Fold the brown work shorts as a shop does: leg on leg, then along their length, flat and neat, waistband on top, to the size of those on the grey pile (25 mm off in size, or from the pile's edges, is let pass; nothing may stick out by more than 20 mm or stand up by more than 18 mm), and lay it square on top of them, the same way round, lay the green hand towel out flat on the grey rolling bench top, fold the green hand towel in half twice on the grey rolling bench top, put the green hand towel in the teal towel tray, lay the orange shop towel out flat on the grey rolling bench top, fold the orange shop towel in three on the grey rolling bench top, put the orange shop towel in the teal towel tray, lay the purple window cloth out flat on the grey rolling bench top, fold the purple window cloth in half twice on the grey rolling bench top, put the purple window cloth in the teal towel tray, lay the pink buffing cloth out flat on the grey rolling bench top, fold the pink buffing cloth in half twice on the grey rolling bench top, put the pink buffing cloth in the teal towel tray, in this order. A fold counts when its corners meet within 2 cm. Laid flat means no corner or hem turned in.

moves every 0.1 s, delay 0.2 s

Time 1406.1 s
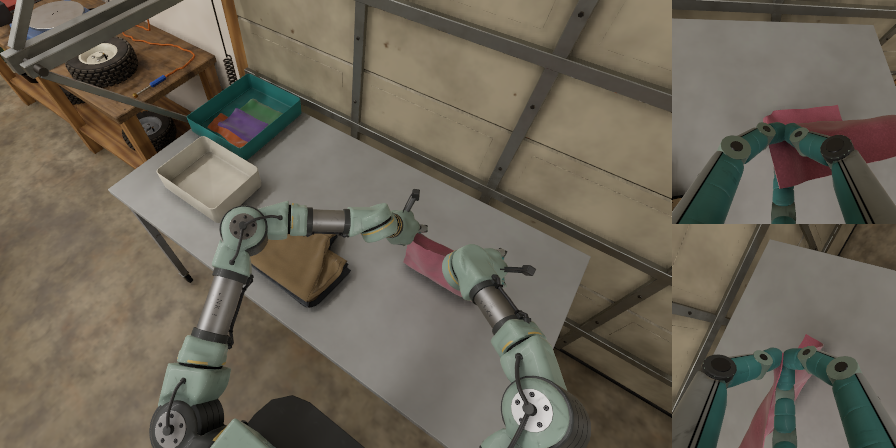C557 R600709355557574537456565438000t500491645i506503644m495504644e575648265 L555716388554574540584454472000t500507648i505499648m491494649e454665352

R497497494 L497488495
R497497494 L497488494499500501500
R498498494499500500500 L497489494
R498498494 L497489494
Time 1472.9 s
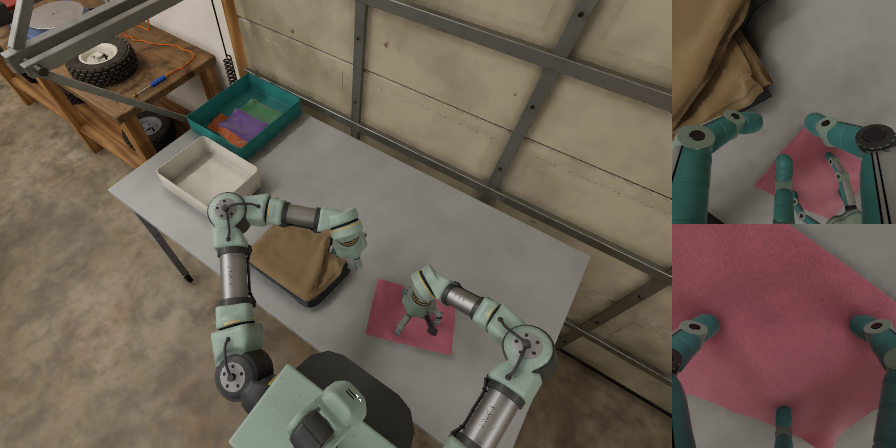C557 R561782352500600500402499520126t500429647i561536647m438536647e600695300 L514751387512598517557479579045t500530647i526485646m474485647e437689380

R497502493500482499500
R497502493500482500500m503500500
R497502493500483500500
R497502493500483500500
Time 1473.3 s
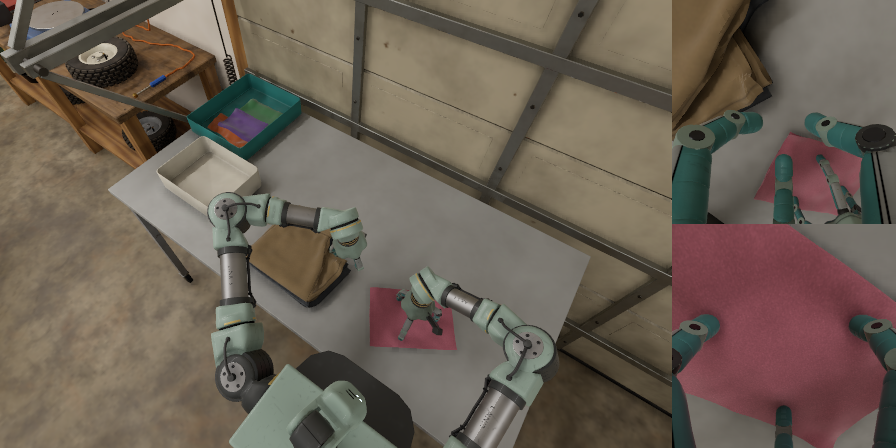C557 R560782351500600501400500498126t500430647i561536647m438536647e600695300 L514751387512598517557479579045t500530647i526485646m474485647e437689380

R497502493500483499500
R497502493500482499500i501498500
R497502493500482499500
R496502492500482500500m501500500
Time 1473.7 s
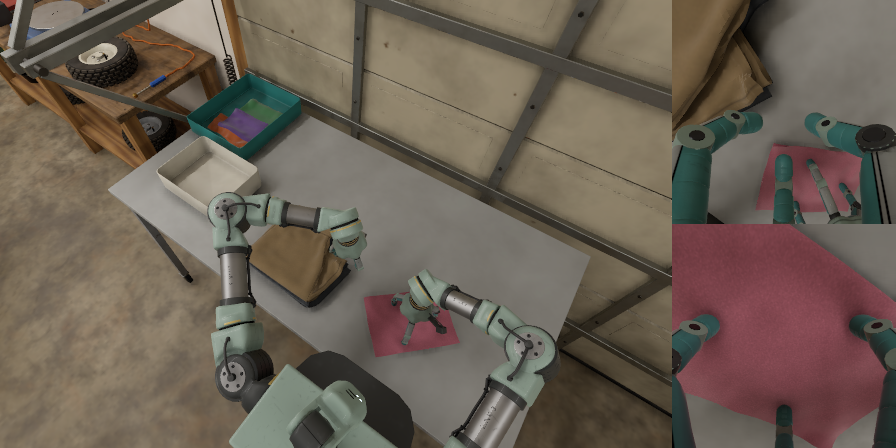C557 R559782349499600501402500480125t500429647i561536646m439535647e600694299 L514751387512598517557479579045t500530647i526485646m474485647e437689380

R496502492500483500500
R496502491500483500500t500500499
R496502491500483499500
R495502490500483499500m500501500
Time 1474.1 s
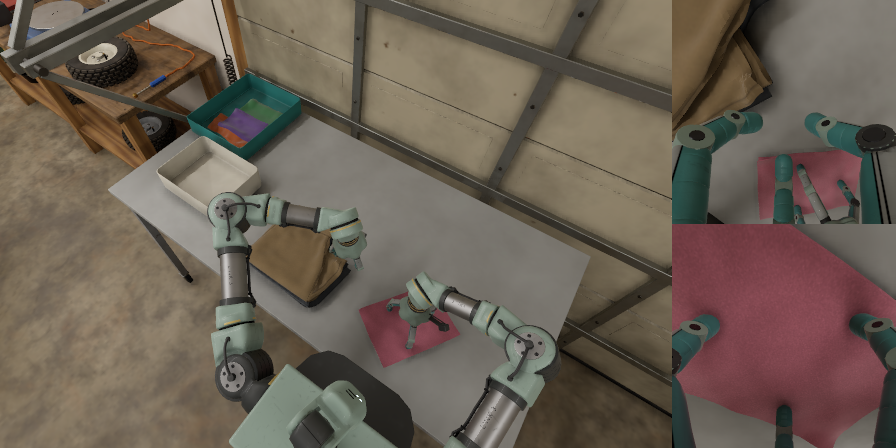C557 R557782347499600500409500458125t500429647i562535646m439535647e600693299 L514751387512598517557479579045t500530647i526485646m474485647e437689380

R495502490500482500500t500500501
R495502490500482500500i499499501
R495502490500483500500
R494502489500483499500
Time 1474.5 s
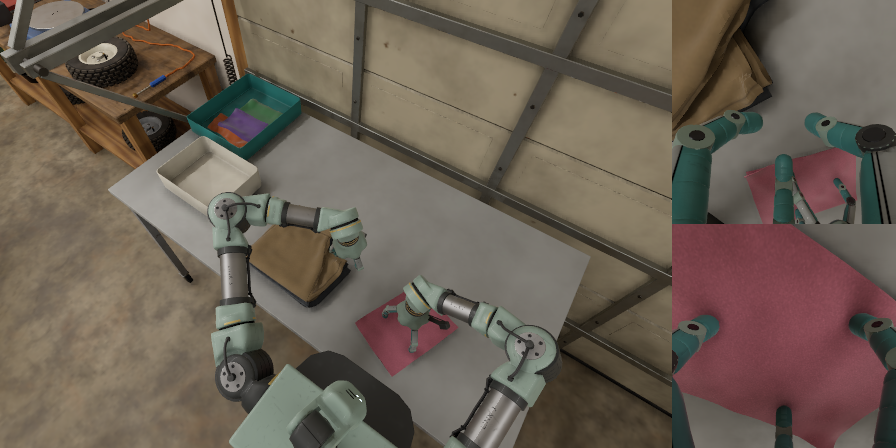C557 R555782344499600500420499439126t500429646i562535646m439535646e600693299 L514751388512598517557479579045t500530647i526485646m474485647e437689380

R493502488500483500500i500500501
R493502487501484500500
R492502486501488500500
R491502484500492500500
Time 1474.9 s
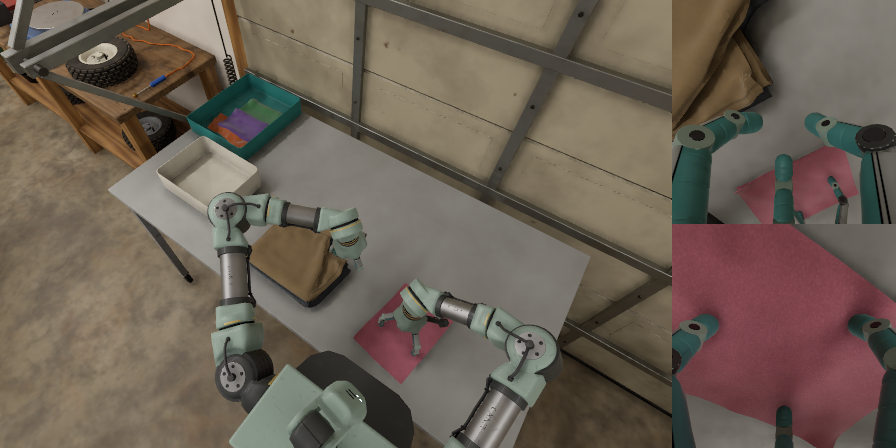C557 R553782341500600500435500424126t500429647i561535647m439536646e600691299 L514751388512598517557479579045t500530647i526485646m474485647e437689380

R489502483i499500500
R488502482m501500501
R488502481t500501500
R488502482i499501500
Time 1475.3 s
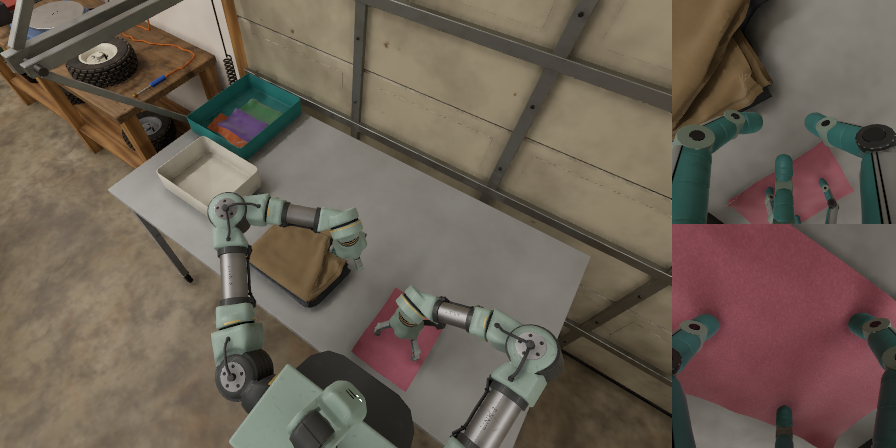C557 R550782336500600500442500419126t500429647i562535647m439536646e599690299 L514751387512598517557479579045t500530647i526485646m474485647e437689380

R489502483
R491502485
R493502488i499501500
R495502491m501500500
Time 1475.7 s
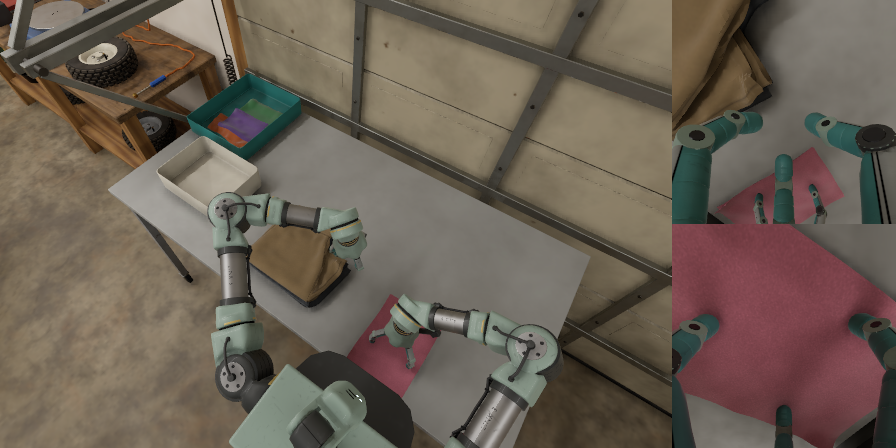C557 R546782331499600500442500419126t500429647i562535647m439535647e599690299 L514751387512598517557479579045t500530647i526485646m474485647e437689380

Ri499502500
hold
Rm501501500
hold
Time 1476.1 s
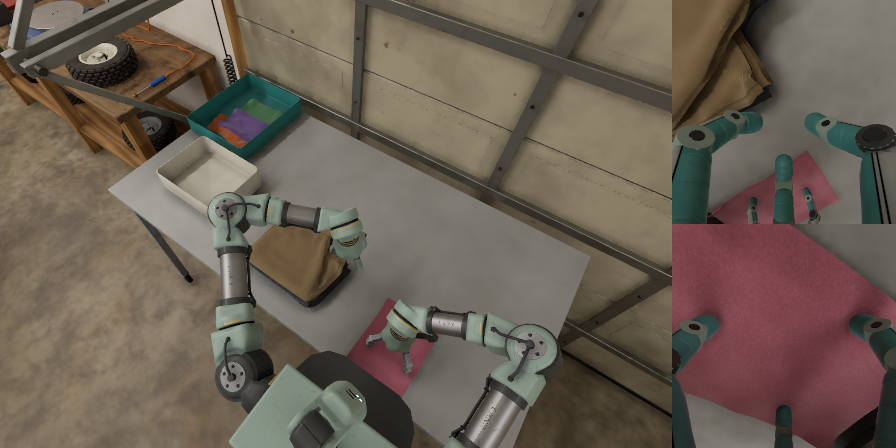C557 R544782329499600500442499419126t500429647i561536647m439535647e599690299 L514751387512598517557479579045t500530647i526485646m474485647e437689380

Ri499500500
B496500500
B486500500
B477500500
Rt500502501 B476500501
R498501494 B486500501
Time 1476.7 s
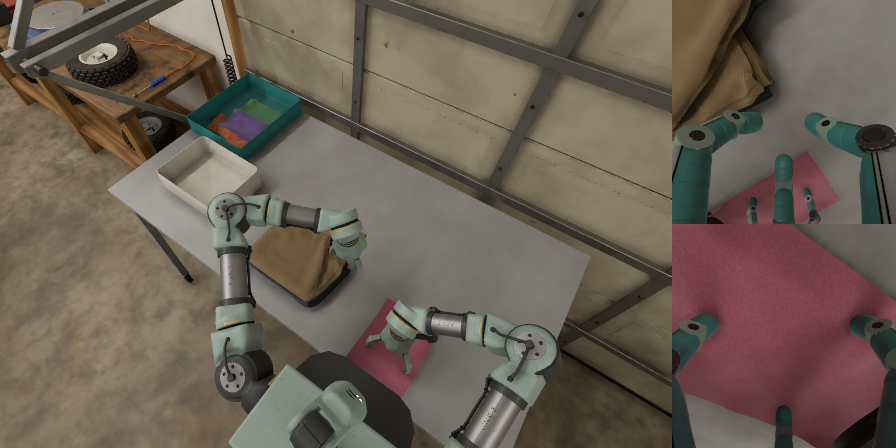C557 R543782327499600500442499419127t500428646i562536646m439535647e596690295 L513751386512598516557480579045t500530647i526485646m474485647e434689376

R501502499500500500500t500502500
Rt500501500
Rt500499500i501499500m499500500
Rt500498500 L500499498
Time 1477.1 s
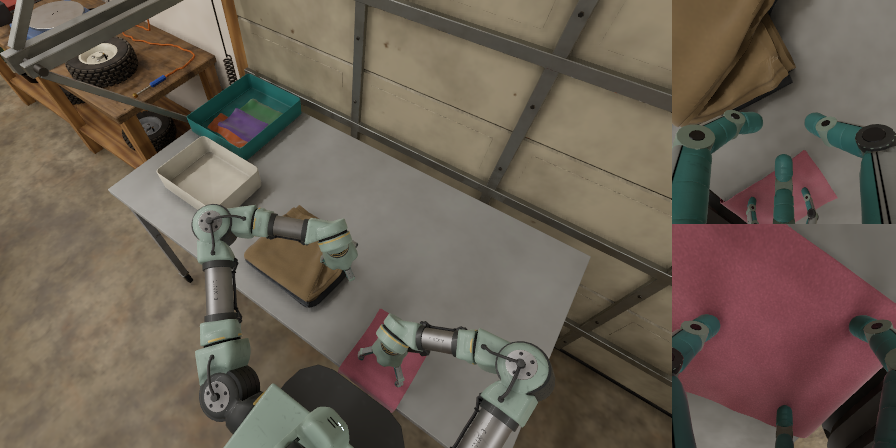C557 R539782321500600500442500418126t500431647i561537646m439537646e594690292 L509750380513598517557479579045t500530647i526485646m474485647e432689373

Rm500498501
Ri500497501
Rt500499500m500499500
hold
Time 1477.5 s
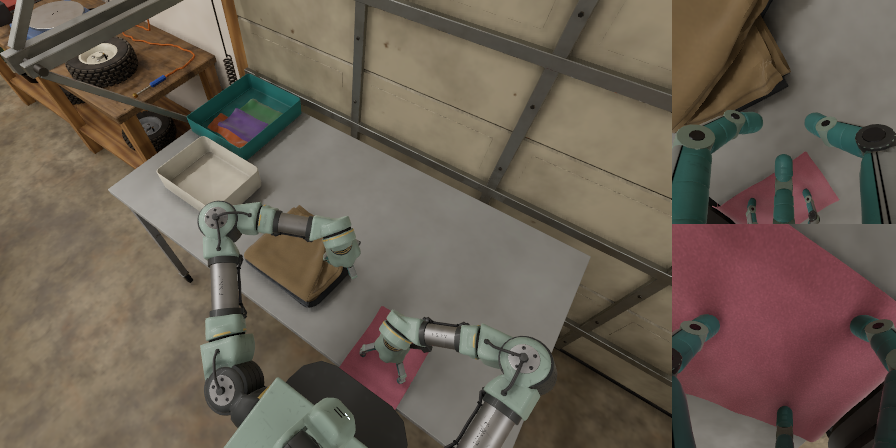C557 R539782322500600500442500418126t500429647i562535646m438535647e594690292 L509751381512598517557479579045t500530647i526485646m474485647e432689373

hold
hold
Ri500500501
R500499499t500501500
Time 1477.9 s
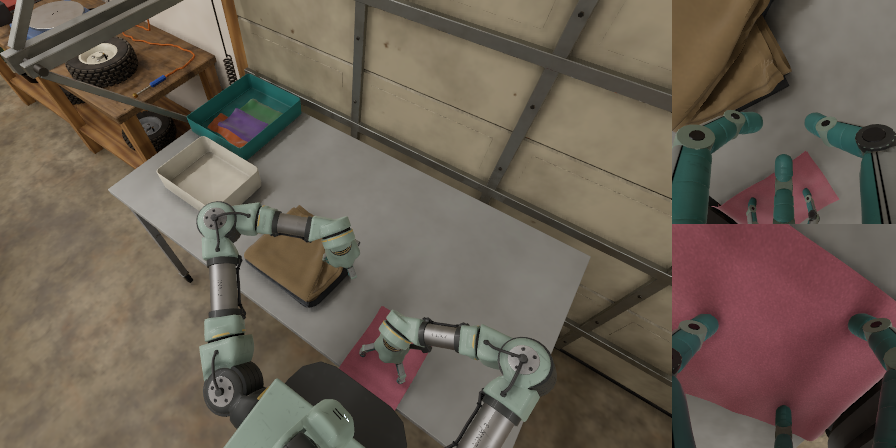C557 R539782322499600500442499419126t500428647i562535647m439535647e594690292 L509751381512598517557479579045t500530647i526485646m474485647e432689373

R500498499t500509500i493497500m508496500
R500496498t500512500i491496499m511494500
R500492498t500511500i491496499m511494500
R500488498t500507500i491495500m511494500
R504482498502500499500t500504500i496497500m505498500
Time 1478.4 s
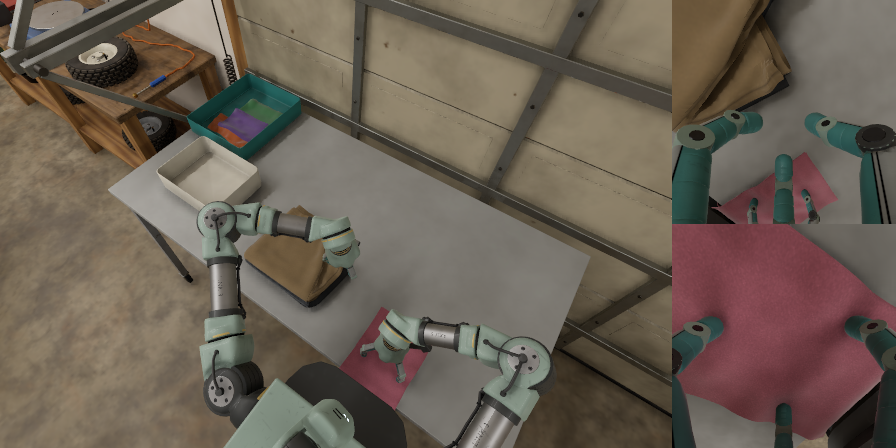C557 R539782322500600500442499418109t500438647i555532647m446531646e594689292 L509751381512598517557479579045t500530647i526485646m474485647e432689373

R510478498504500498500t500504500i495497500m504498500
R517476498505500496500t500506500i496498500m502499500
R524478497505500496500t500499500i494497500m506496500
R525482496505501496500t500499500i498499500m501499500
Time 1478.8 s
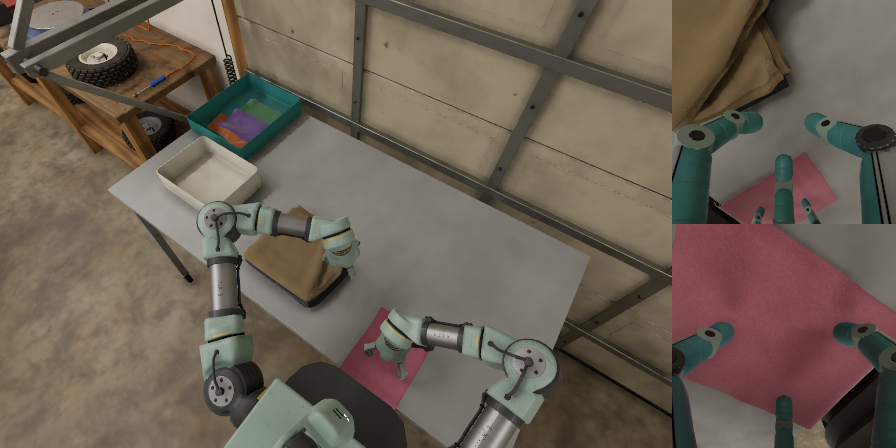C557 R541777322501600502442502419096t500443647i549528647m453527646e595686290 L509751381512598517557479579045t500530647i526485646m474485647e432689373

R521486495i499499500m501499500
R513491495502500498500t500505500i494497500m504498500
R507495497t500503500i501500500m499501500
R502498498t500503500i497498500m502499500
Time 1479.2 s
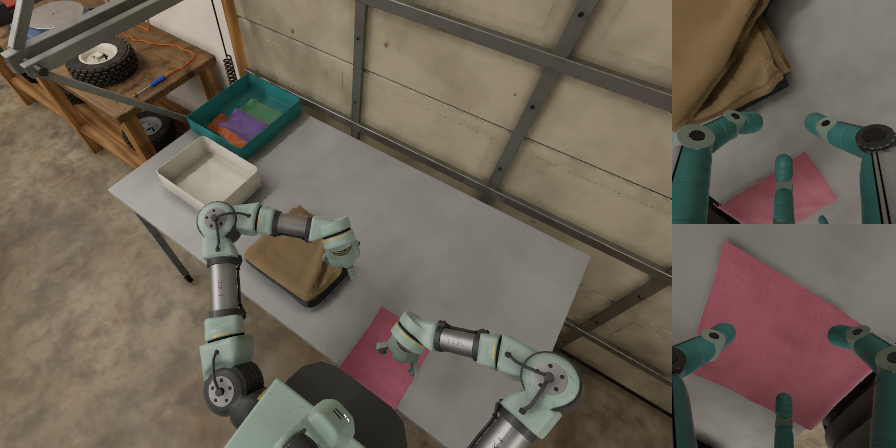C557 R550769321505600508442510419090t500444647i545526647m456525646e599679281 L509751381512598517557479579045t500530647i526485646m474485647e432689373

Ri503502500m497502500
Ri502501500
hold
B497500500
B488500499
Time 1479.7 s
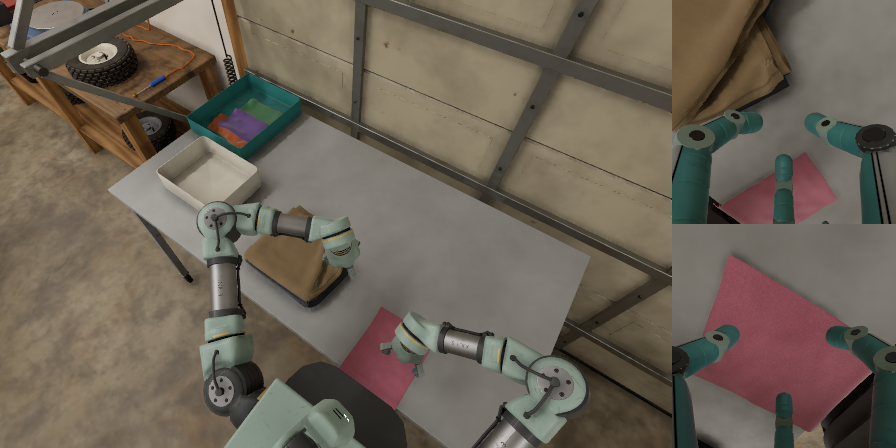C557 R551769321506599508442510419087t500447647i544526647m456526647e599679281 L509751381512598517557479579045t500530647i526485646m474485647e432689373

B474500499
R498497495501500500500 B460501498
R497496494 B448501498
B440501497
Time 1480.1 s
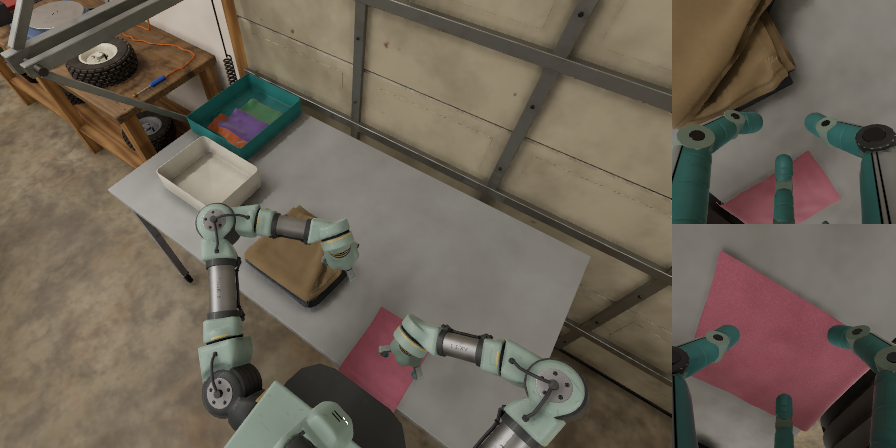C557 R548769316506600508442510419088t500447647i545526647m455526646e594678273 L506752376512598516557480579045t500530647i526485646m474485647e426689366

B435500497
B434501496
B436501497
B441501497
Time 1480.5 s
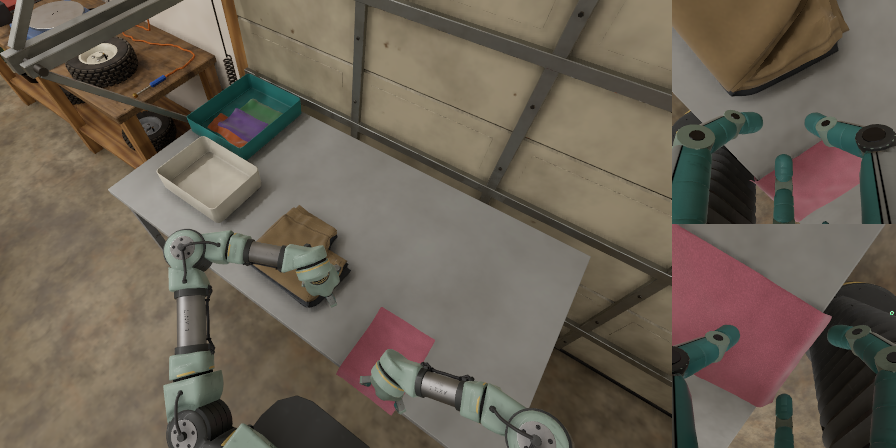C557 R535768297506599509441511420088t500447647i545526647m455526646e584678257 L494750357513598517558479579045t500530647i526485646m474485647e416689351

B449500498
B461500498
B474500499
B488500499
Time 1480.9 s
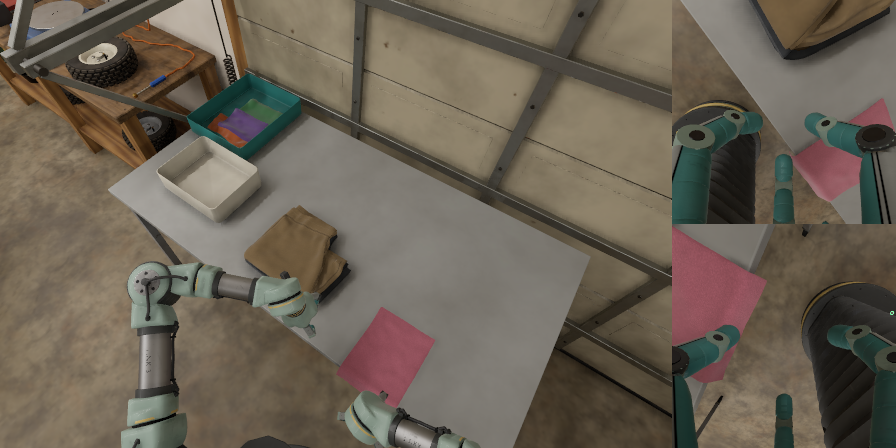C557 R520768275506599509441511420088t500448647i545526647m455526646e568679233 L479750335513598517558479578045t500530647i526485646m474485647e402689328

hold
hold
hold
hold
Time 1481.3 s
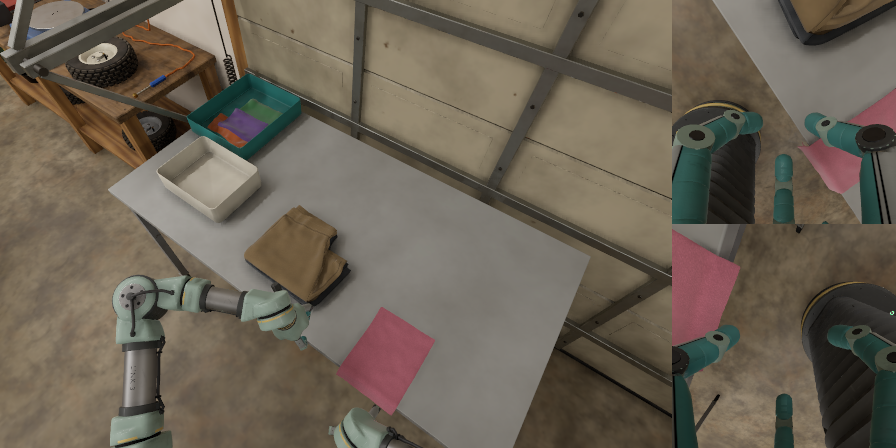C557 R518769271506599509440511420088t500448647i545526647m455526646e566679230 L477751332513598517559479578045t500530647i526485646m474485647e400689326

hold
hold
hold
hold
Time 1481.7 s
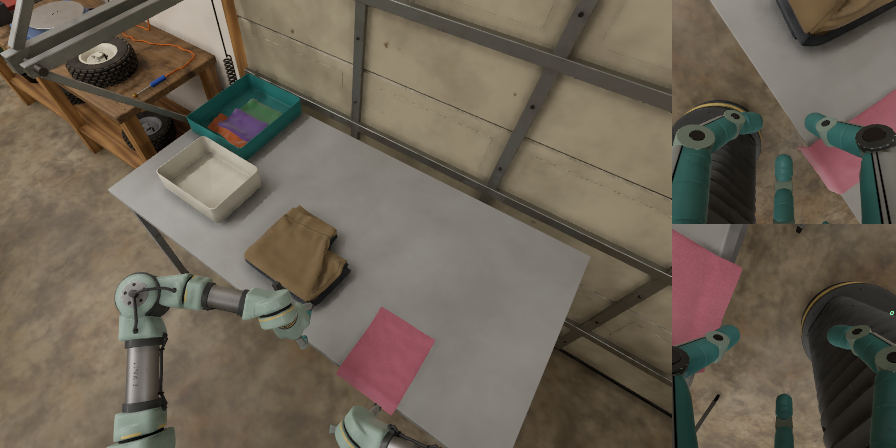C557 R518769271506599509441511420088t500448647i545526647m455526646e566679230 L477751332513598517559479578045t500530647i526485646m474485647e400689326

R500499499 L500499499t500507501i497501501m502502501
Lt500508502
Lt500508501m502502501
Lt500509501i498502501m503501501
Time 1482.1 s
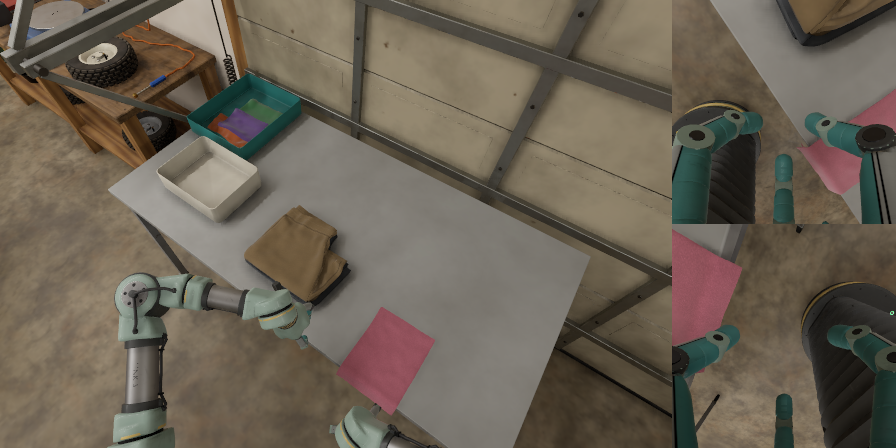C557 R518769271506599508440510420088t500448647i545526647m455526646e566679230 L478751332513598516559479578046t500533647i526485647m475485647e400689326

Lt500509501i498502501m503501501
Lt500509501i498502501
Lt500509500i497502500m504502500
Lt500509500i496502500m504503500
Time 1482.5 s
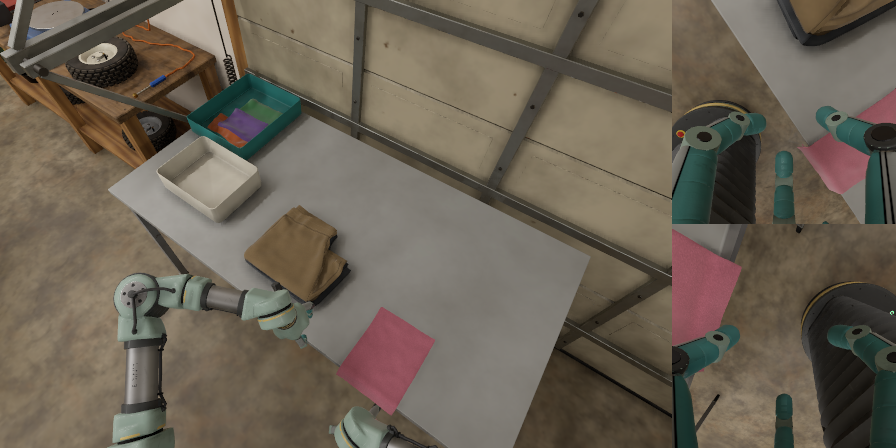C557 R518769271506599509440510420088t500448647i545526647m455526646e566679230 L477751332513598516559479578049t500544649i523487648m477487648e400689326

Lt500509500i496502499m504503499
Lt500509499i496502499m505503498
Lt500509499i495502499m505503498
Lt500509499i496502499m504502499
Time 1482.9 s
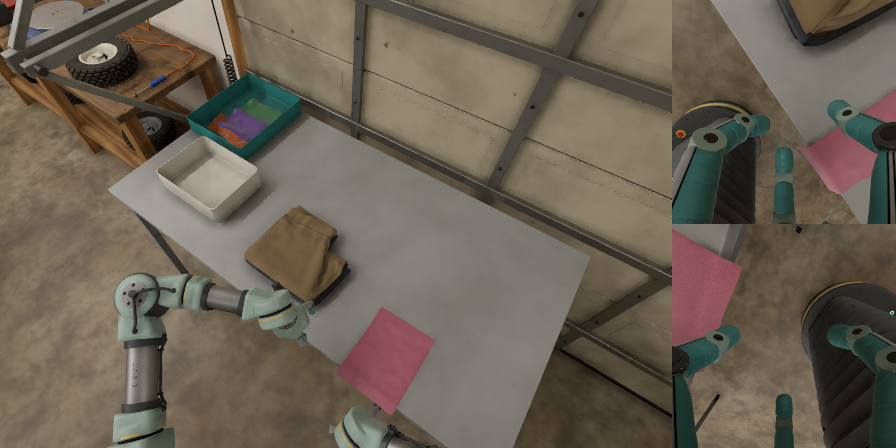C557 R518769271506599509440510420088t500448647i545526647m455526646e566679230 L477751332513598516559479578050t500555649i519489648m482490648e400689326

Lt500509498i496502499
Rt500492500i494497500m506497500 Lt500509498
Rt500497500i497499501m502499501 Lt500509498
Rt500491499i498499501m502499501 Lt500509498
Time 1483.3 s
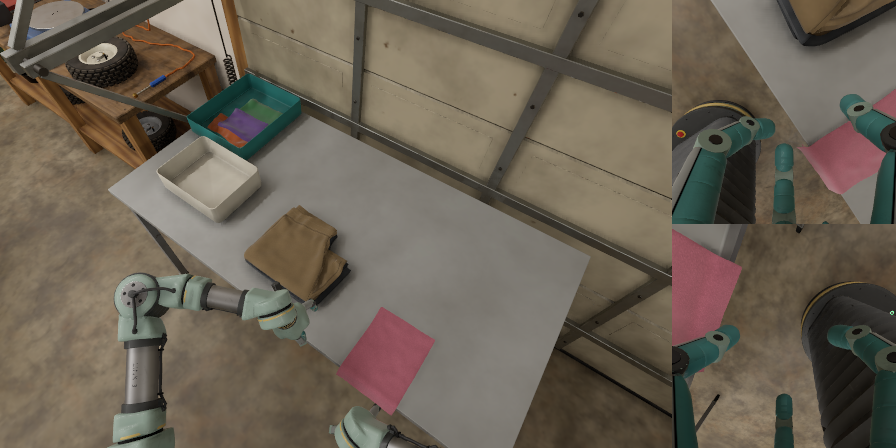C557 R518769271506599509440510420088t500447647i545526647m455526646e566679230 L477751332513598516559479578051t500566647i515491647m486492647e400689326

Rt500491499i498499501m502498501 Lt500509498
Ri498498501m502498501 Lt500509497
Rt500491498 Lt500507498
Rt500491498i498498501m502499501 Lt500506498
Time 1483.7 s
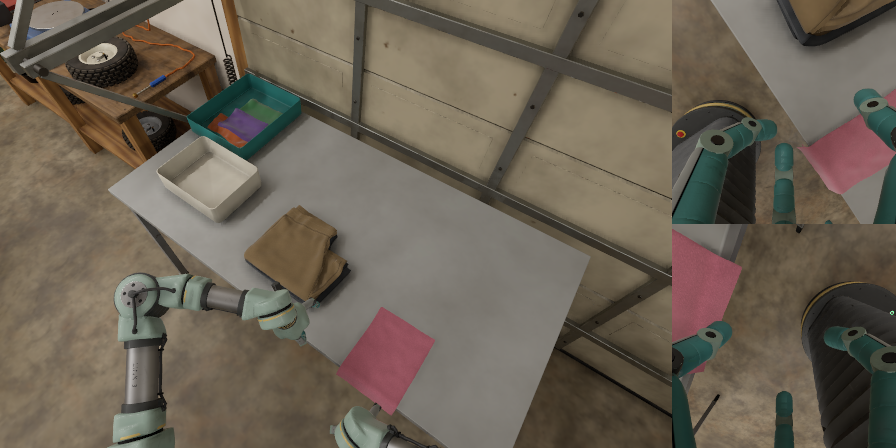C557 R518769271506599509440510420090t500437646i541524648m458524647e566679230 L477751332513598516559479578057t500578645i514492647m486492647e400689326

Rt500491498i497499501m503499501 Lt500504499
Ri497499501m503499501 Lt500504499
Rt500496500i496498501m503498501 Lt500503499
Rt500497499i496498500m504498500 Lt500503499
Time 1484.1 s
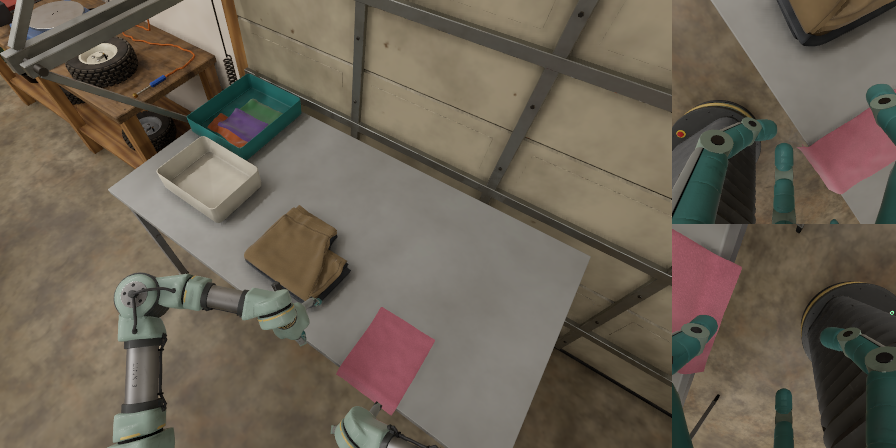C557 R518769271506599509440510420093t500426644i539522649m461523649e566679230 L477751332513598516559479578062t500585643i514492647m486492647e400689326

Rt500497499i496497500m504498500 Lt500503499
Rt500497499i496497500m504497500
Rt500498500i496498500m504498500 Lt500503499
Ri496498500m504498500 L501499498
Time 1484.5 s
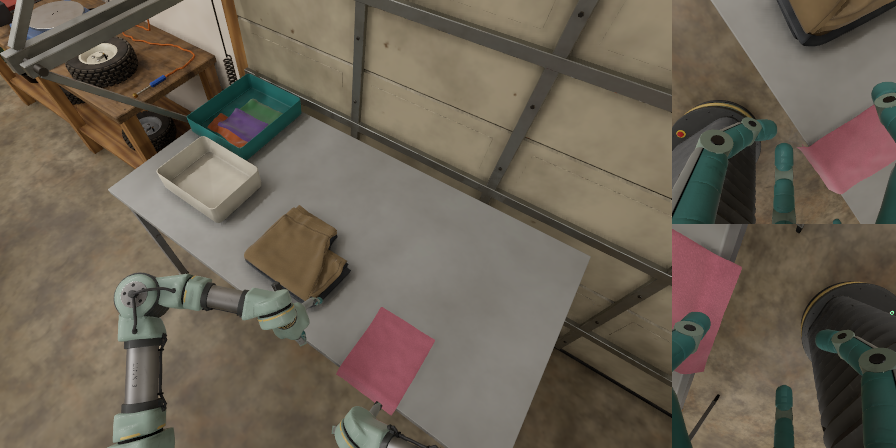C557 R518769271506599509440510420090t500422643i534520649m465521649e566679230 L477751332513598516559479578064t500588641i514492647m486492647e400689326

R502499500501500499500t500498500i496498500m504498500 L504502494501500499500t500503499
R504500501502500499500t500498500i496498500m504498500 L509506489502500499500
R506502503503499498500t500498500i496498500m504498500 L514512482503500498500t500503499
R507505504505499497500t500498500i496498500m504498500 L519517476504499497500
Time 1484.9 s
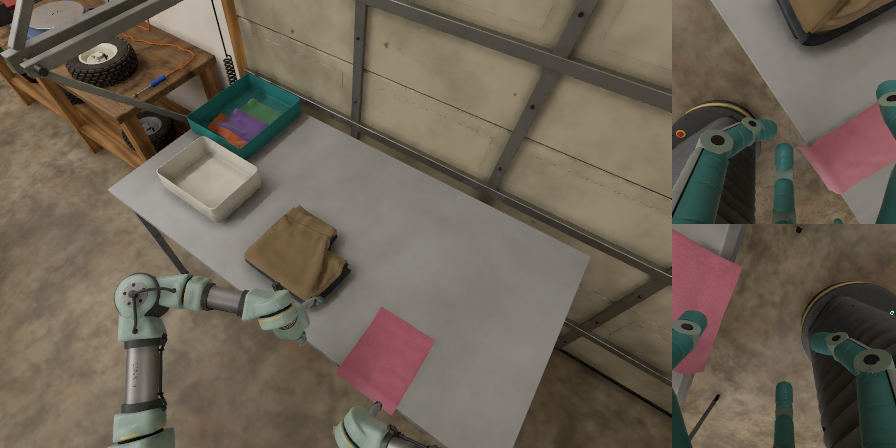C557 R518769271507599509440511420084t500420643i530517649m469518649e566678230 L478751331513598517558478578066t500592640i514492647m486492647e401690326

R509508505506499496500t500497500i496497500m504497500 L524522472505499496500t500503499
R510510506506499495500i496497500m504497500 L527526470506499496500t500503499
R511512506506499495500t500497499i495497499m504497499 L527528470506499496500t500503499
R511513507507499495500t500496499i495497499m504497499 L525530470506499496500t500503498
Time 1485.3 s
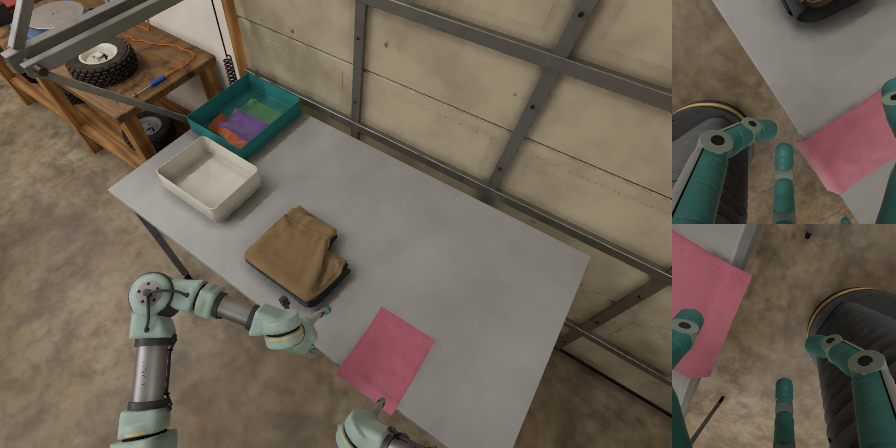C557 R521771274510598515442518421080t500416643i525515649m474515649e566680231 L485758323516596522557472577069t500595639i514492647m486492647e410693328

R511514507507499495500i495497499m504498499 L523531472506499495500t500504498
R511515507507499494500t500497499i495498499m504498500 L522532473506499495500t500504498
R511518508507500494500t500497499i495498499m504498500 L521531475505499496500
R510520509508500494500t500497499i495498499m504498500 L521531477505500496500t500504498
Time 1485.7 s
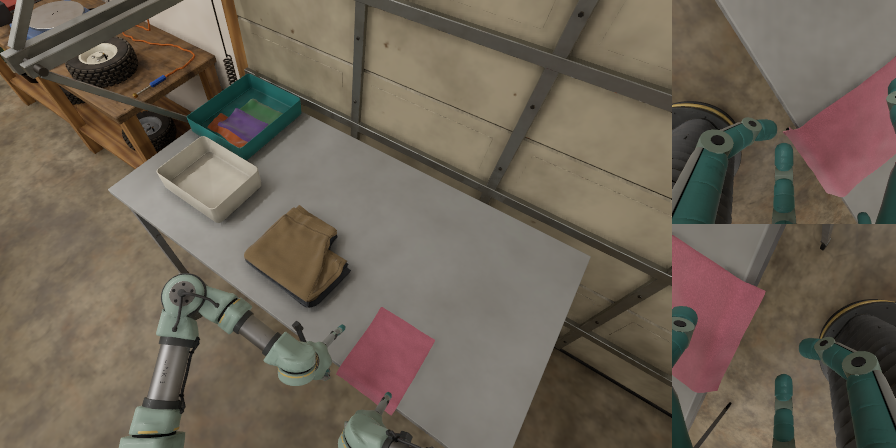C557 R525776277516596523444528422075t500412642i520511648m478512648e566683232 L495770314521593530554464576072t500600637i514492647m486492647e425699329

R511522509508500495500t500497499i496497499m505497499 L520531479505500496500t500504497
R511522509508500494500t500497499i497498499m505497499 L518532480505501496500t500506496
R511522509508500494500t500497499m504498499e498518511 L514530484505500496500t500507495e530521493
R510520510508500494500t500497499 L509527490504500497500
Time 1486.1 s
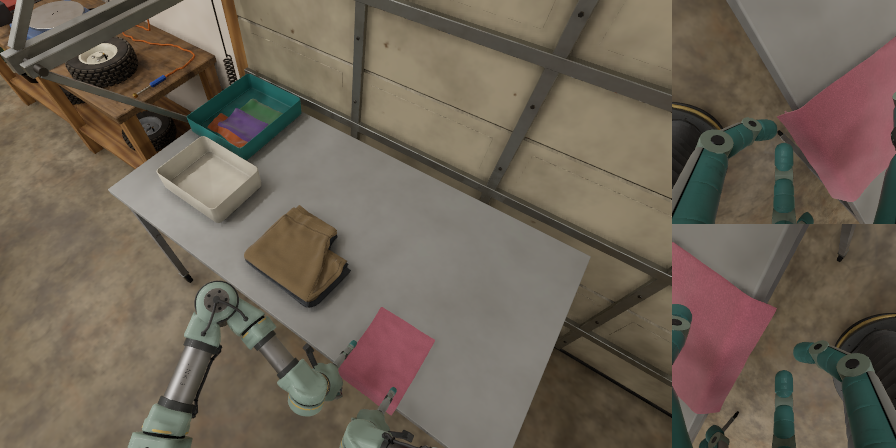C557 R529784281522592532447539425069t500409641i515509647m483510648e566689236 L503782306525590536552456573075t500604634i514492647m486492647e439707327

R508517508506500496500t500497499 L505520498503500498500
R506513506504500497500t500497498 L503514503502500498500t500500499
R504509503t500496498 L503508505t500501500
R502505502502500499500 L502505504t500500501
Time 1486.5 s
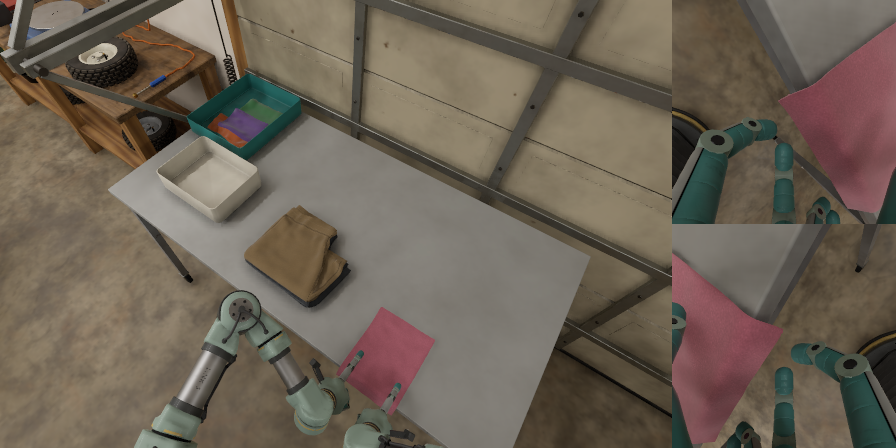C557 R533791285528588539449548429069t500405639i514508647m486508647e565695239 L507791303528587540550451571079t500610629i514492647m486492647e445713326

R501502501 L500502503t500499501
Rt500497499 Lt500499500
Rt500497498 L499499500
R500499499t500496498
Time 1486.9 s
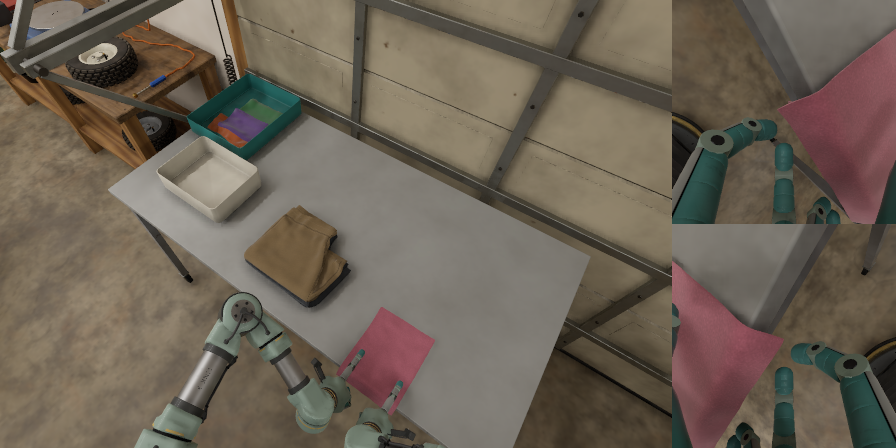C557 R534794286529586541450550430072t500401637i514508647m486508647e565696240 L507793305529587541550450571078t500609630i514492647m486492647e445715326

Rt500495497 Lt500497503
L500499499
R500500500t500494495 L502500500
R500501502 L504502501t500501499
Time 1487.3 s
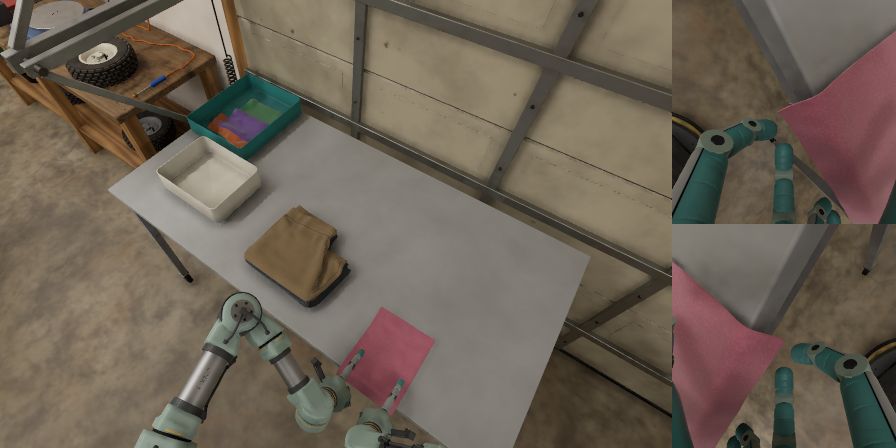C557 R534794286529586541450550430075t500396635i514508647m486508647e565696240 L507793305529587541550450571078t500609630i514492647m486492647e445715326

R501501504 L505502502t500503498
R502500505t500498498 L506501504
R503499506 L506500506
R504499507t500499499 L506499508t500501499
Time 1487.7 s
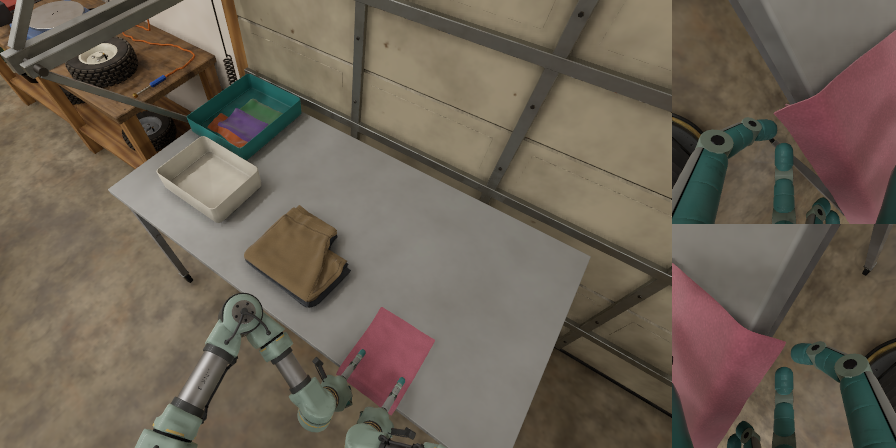C557 R535794287529586541450550430079t500390630i514508647m486508647e565697240 L509794306529587541550450571078t500609631i514492647m486492647e445716326

R505499507t500499499 L506499509
R504499506 L507498509
R503497504 L505497505t500501499
R501495502 L502495502
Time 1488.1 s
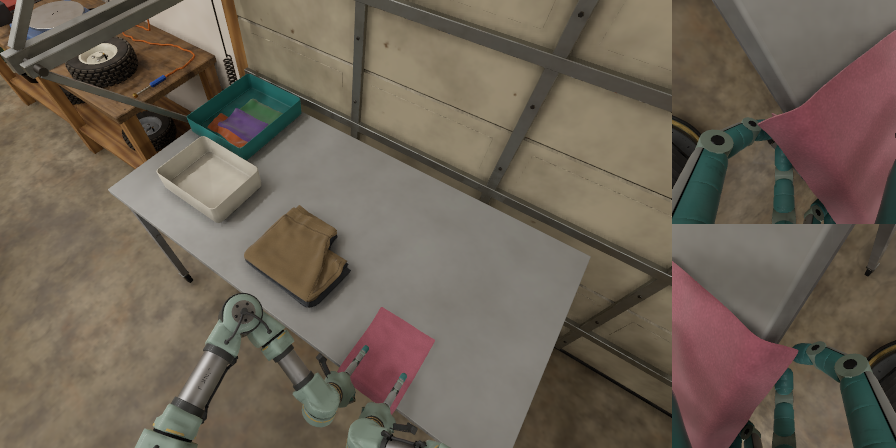C557 R536794290529586541450550430080t500389629i514508647m486508647e566698239 L511794309529587541550450571079t500610630i514492647m486492647e445716326

R500493500 L500494499
R499493498e498494500 L499494498
R498494497 L498495497
R498494497 L497496496
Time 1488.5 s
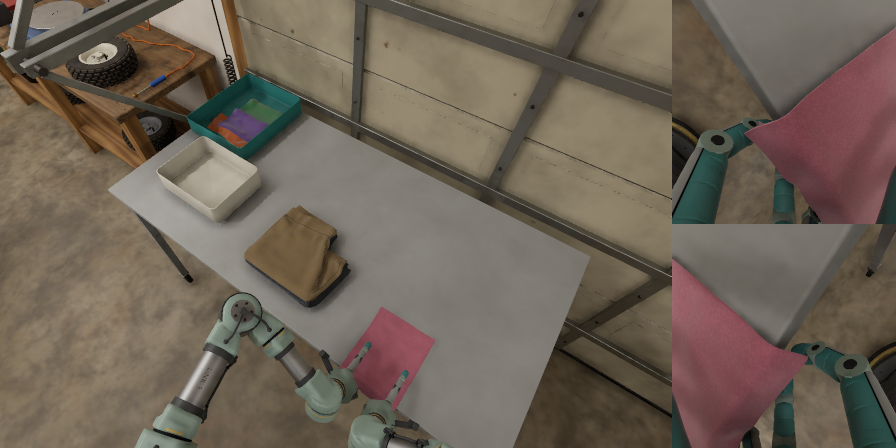C557 R537793291529586541450550430080t500389628i514508647m486508647e566696239 L512793310529587541550450571079t500611629i514492647m486492647e445715326

R497495496499500500500 L497496495
R497494497 L497495495
R498493497 L497492495
R498490499 L497489496
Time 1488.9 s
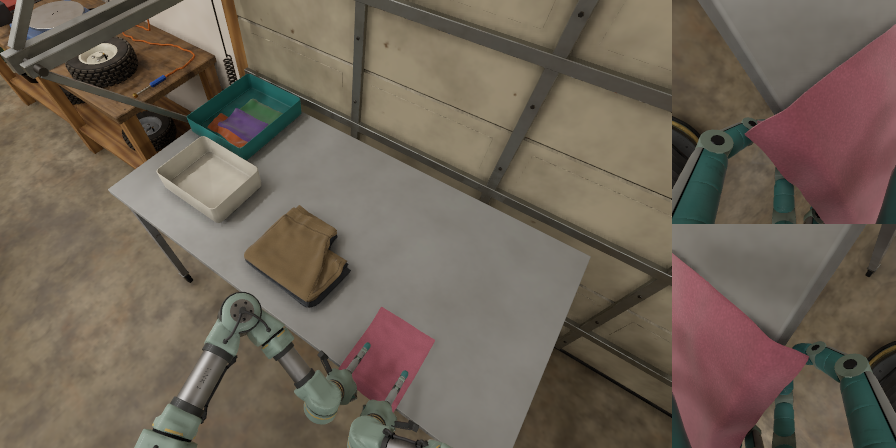C557 R536791290529587541450550429080t500389628i514508647m486508647e565694239 L511792309529587541550450571079t500611629i514492647m486492647e445714326

R499489499 L498487498
R499489499 L499487500
R500489499 L500487502
R500488501 L501487503
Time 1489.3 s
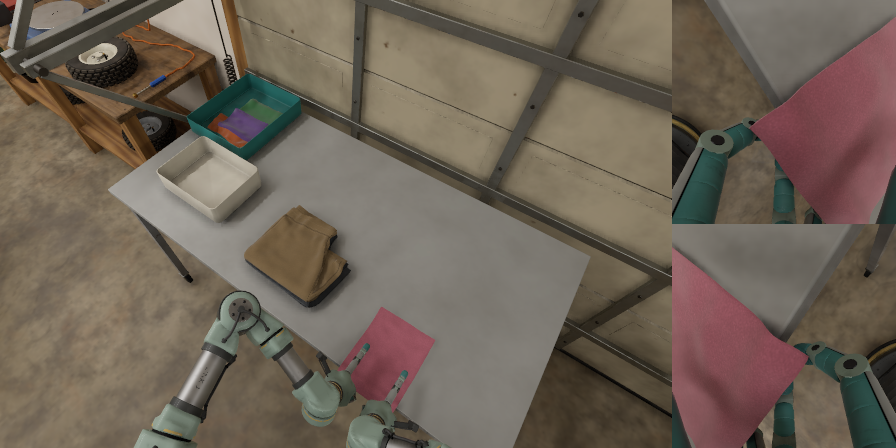C557 R536788289529587540450550429080t500389628i514508647m486508647e565692238 L511789308529587541550450571079t500611629i514492647m486492647e444711326

R501488502 L502487502
R501488502 L501488501
R501489500 L500489500
R500490499 L499490500
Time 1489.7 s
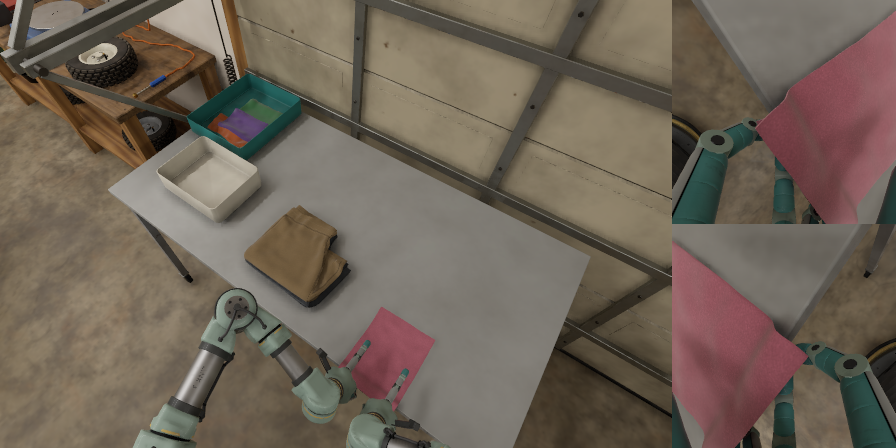C557 R536785290529587540450550429080t500389628i514508647m486508647e565689237 L511785309529587541550450571079t500611629i514492647m486492647e443709326

R500493499
L499496499
hold
hold
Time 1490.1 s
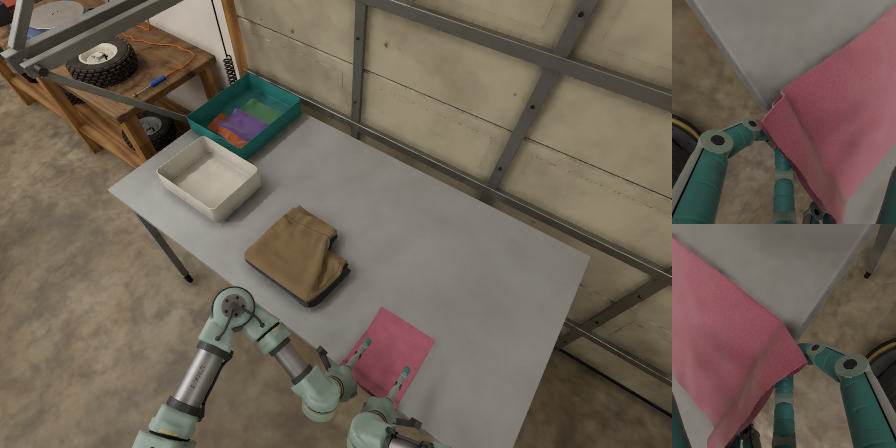C557 R536782290529587541450550429080t500389628i514508647m486508647e565687236 L511782309529587541550450571079t500611629i514492647m486492647e443707326

hold
hold
hold
hold
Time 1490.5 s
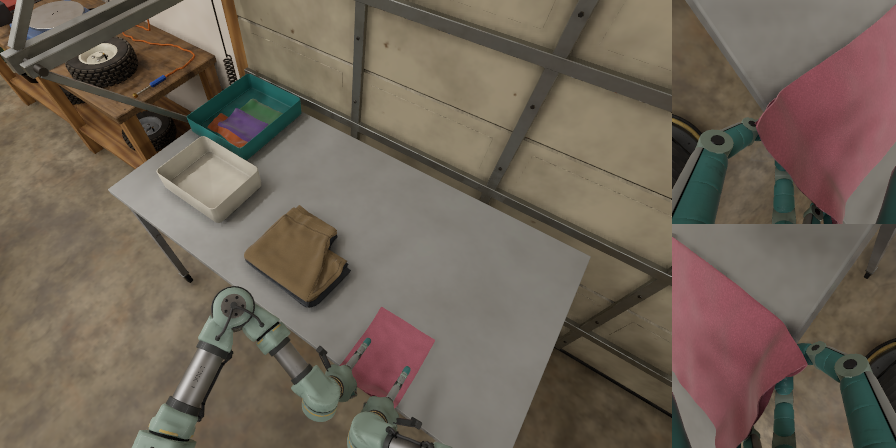C557 R537782290529587540450550429080t500389628i514508647m486508647e565687236 L511782309529587541550450571079t500611629i514492647m486492647e443707326

Lt500491508
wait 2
Lt500492506
Lt500492505
Lt500492505
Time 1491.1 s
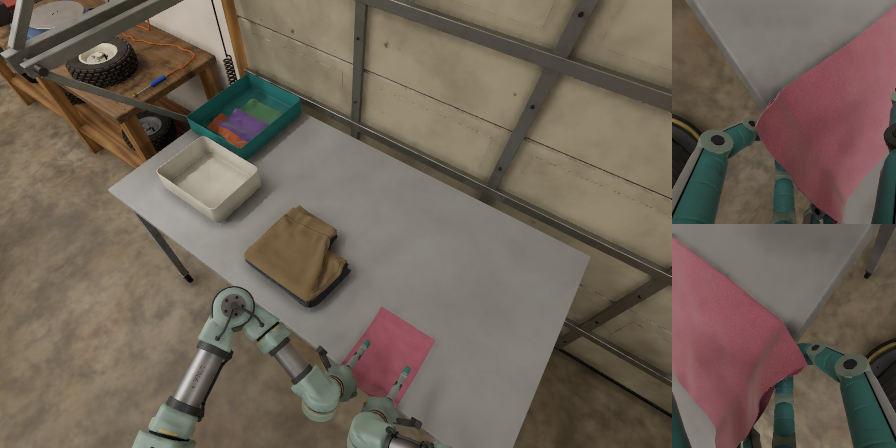C557 R537782290529587540450550429080t500389628i514508647m486508647e565687236 L511782309529587541550450571073t500601637i514492647m486492647e443707326

Lt500492505
Lt500491505
Lt500491505
Lt500491504
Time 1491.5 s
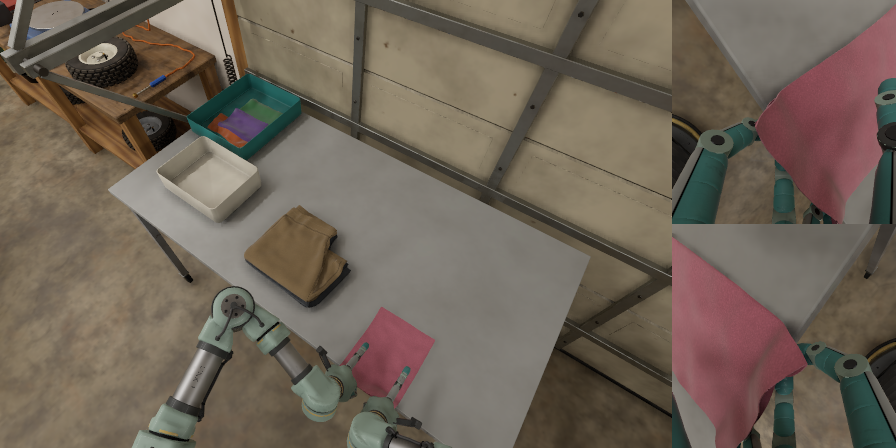C557 R537782290529587540450550429080t500389628i514508647m486508647e565687236 L511782309529587541550450571066t500590644i514492647m486492647e443707326

Lt500490504
Lt500490504
Lt500490504
Rt500509507 Lt500490503
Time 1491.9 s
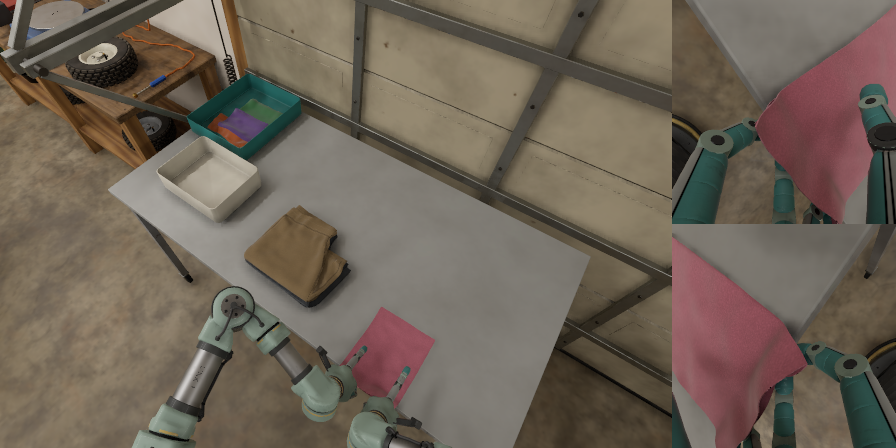C557 R537782290529587540450550429080t500389628i514508647m486508647e565687236 L511782309529587541550450571057t500578650i514492647m486492647e443707326

Rt500509508 Lt500489503
Rt500508507 Lt500489503
Rt500509506 Lt500489502
Rt500508505 Lt500489502
